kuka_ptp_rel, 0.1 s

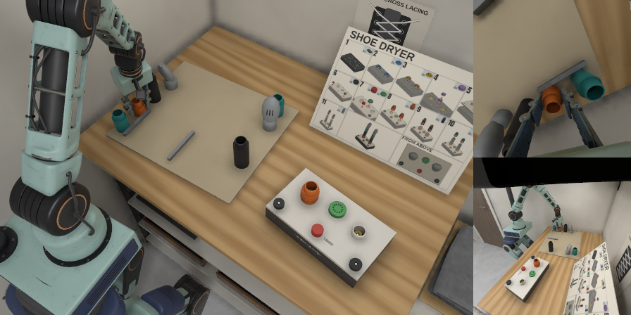R joints -3 31 21 116 -1 27 -49, 460 209 839, 8 21 -97, -94 34 0, 41. Torso joints 305. Base. Camera -115 -528 1746, 49 33 -81, 52 -86 -4

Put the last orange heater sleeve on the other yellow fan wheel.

PTP_REL {A1 0.17, A2 -0.52, A3 0.19, A4 -0.01, A5 0.15, A6 0.51, A7 -0.04}
GRIP(30.1)
